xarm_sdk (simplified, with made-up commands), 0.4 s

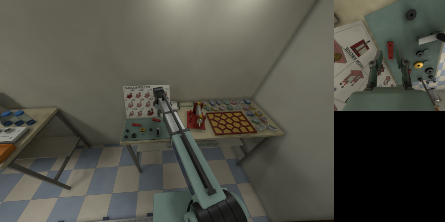R 728 181 96, 0 -1 -100, -96 29 0, 36. Base. Camera 37 165 791, 72 -5 -69, -6 -100 0
arm.set_servo_cartesian([728.3, 180.6, 95.6, 179.9, -0.5, -106.8])
arm.set_gripper_position(318)
base.move(0.0, 0.0, 0.0)

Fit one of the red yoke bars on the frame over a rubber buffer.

arm.set_servo_cartesian([735.4, 214.8, 55.7, 179.9, -0.2, -106.8])
